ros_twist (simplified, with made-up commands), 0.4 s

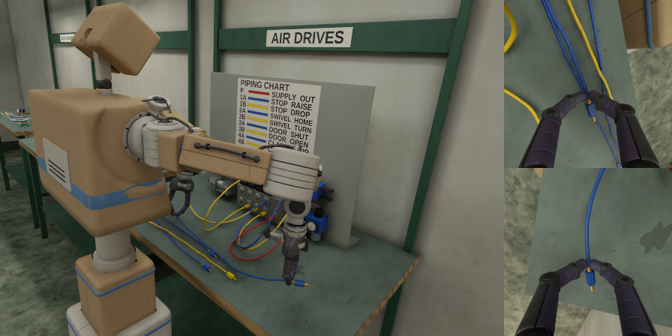R 284 -471 78, 2 1 -100, 95 32 3, 0, tips 0 -8 146, 0 9 147. L 284 88 68, -23 8 -97, -91 33 24, 1, tips 0 8 147, 0 -10 147. Base. Camera -340 -881 631, 70 65 -31, 69 -72 6

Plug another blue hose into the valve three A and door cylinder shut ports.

right_twist: {linear: {x: 0.107, y: 0.132, z: 0.143}, angular: {x: 0.12, y: -0.22, z: 0.58}}
right_gripper: {position: 0.000}
right_thumb: {thumb_x: 0.000, thumb_y: 0.000, thumb_z: 0.000}
right_index: {index_x: 0.000, index_y: 0.000, index_z: 0.000}
left_twist: {linear: {x: 0.066, y: 0.042, z: 0.110}, angular: {x: -0.14, y: -0.13, z: -0.38}}
left_gripper: {position: 0.000}
left_thumb: {thumb_x: 0.000, thumb_y: 0.000, thumb_z: 0.000}
left_index: {index_x: 0.000, index_y: 0.000, index_z: 0.000}
cmd_vel: {linear: {x: 0.000, y: 0.000}, angular: {z: 0.000}}
